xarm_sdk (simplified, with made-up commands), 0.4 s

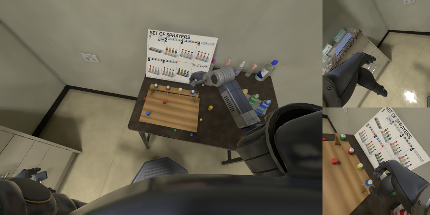R 495 -296 142, 0 0 -100, 100 9 0, 37, tips 15 18 124, 23 70 125, 6 70 125, -10 40 65, -21 39 59. L 180 430 164, 0 0 -100, -77 -64 0, 96, tips 15 12 123, 21 -106 124, 4 -106 125, -13 -107 122, -28 -104 102. Base. Camera 95 -15 741, 46 -10 -88, -21 -98 0
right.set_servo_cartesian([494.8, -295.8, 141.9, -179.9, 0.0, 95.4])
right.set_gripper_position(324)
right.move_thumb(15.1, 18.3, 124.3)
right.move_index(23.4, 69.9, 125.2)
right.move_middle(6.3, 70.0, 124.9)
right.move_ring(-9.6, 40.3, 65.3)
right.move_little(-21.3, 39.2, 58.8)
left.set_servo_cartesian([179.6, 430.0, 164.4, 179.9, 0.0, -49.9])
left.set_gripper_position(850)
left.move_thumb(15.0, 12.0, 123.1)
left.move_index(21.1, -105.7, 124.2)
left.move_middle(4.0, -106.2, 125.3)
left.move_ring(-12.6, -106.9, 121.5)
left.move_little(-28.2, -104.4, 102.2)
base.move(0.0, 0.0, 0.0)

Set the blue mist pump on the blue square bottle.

right.set_servo_cartesian([494.6, -295.9, 131.7, -180.0, 0.0, 95.3])
right.set_gripper_position(315)
right.move_thumb(15.1, 21.4, 124.2)
right.move_index(23.5, 71.6, 125.1)
right.move_middle(6.3, 72.4, 124.8)
right.move_ring(-9.6, 40.5, 66.2)
right.move_little(-21.1, 39.3, 59.7)
left.set_servo_cartesian([179.6, 430.0, 164.4, 179.9, -0.1, -49.9])
base.move(0.1, -0.1, 0.0)
